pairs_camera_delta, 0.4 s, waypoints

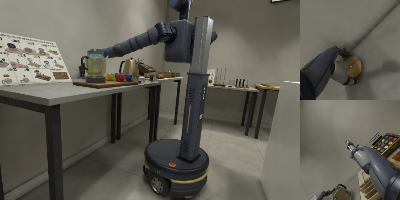R 323 -583 1869, -86 -4 -51, -45 -41 79, 0, tips 64 96 80, 23 80 105, 5 84 111, -13 79 106, -32 68 91. L -570 -202 1459, -8 98 19, 82 17 -55, 68, tips 15 -5 125, 24 -88 126, 6 -88 125, -10 -42 56, -22 -41 51. Base. Camera 931, 7 -98 -19

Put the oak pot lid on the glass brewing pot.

R: position x=+0 y=+0 z=+0 thumb thumb_x=+0 thumb_y=+0 thumb_z=+0 index index_x=+0 index_y=+0 index_z=+0 middle middle_x=+0 middle_y=+0 middle_z=+0 ring ring_x=+0 ring_y=-1 ring_z=+0 little little_x=+0 little_y=+0 little_z=+0 | L: position x=+20 y=-149 z=-52 rotation rx=-0.3 ry=+6.0 rz=+1.2 grip=-14 thumb thumb_x=+0 thumb_y=-12 thumb_z=+0 index index_x=-1 index_y=+5 index_z=+0 middle middle_x=+0 middle_y=+6 middle_z=+0 ring ring_x=+0 ring_y=+0 ring_z=+0 little little_x=+0 little_y=+0 little_z=+0 | base forward=+0 left=+0 turn_left=+0.0
